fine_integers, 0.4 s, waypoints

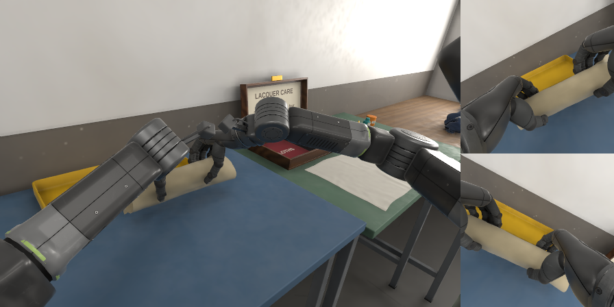R 643 -108 83, 17 27 -95, 98 5 20, 40, tips 15 18 125, 20 72 125, 4 73 125, -12 72 122, -27 73 109. L 637 18 83, 21 -25 -95, -98 -5 -21, 40, tips 16 -17 125, 21 -71 126, 4 -71 126, -13 -71 122, -28 -66 109. Base. Camera 123 261 432, 68 -60 -42, -63 -77 8
64253,-10781,8323,-20679,-22379,-4937,3967,1532,1766,12472,2039,7215,12524,417,7251,12545,-1241,7224,12157,-2733,7277,10918,63740,1836,8263,21930,-21489,5125,3984,1565,-1654,12485,2092,-7148,12552,362,-7129,12573,-1253,-7113,12196,-2804,-6579,10938,0,0,0

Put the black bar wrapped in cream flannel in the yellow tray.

75294,-5470,7052,-21098,-22592,-5881,2497,1665,4210,11927,2077,5930,12242,372,6462,12344,-1221,6940,12092,-2749,7235,10910,74956,6874,7018,21836,-22043,6051,2488,1645,-3552,12180,2079,-6297,12417,401,-6618,12478,-1248,-6873,12132,-2797,-6545,10933,-7,-4,4
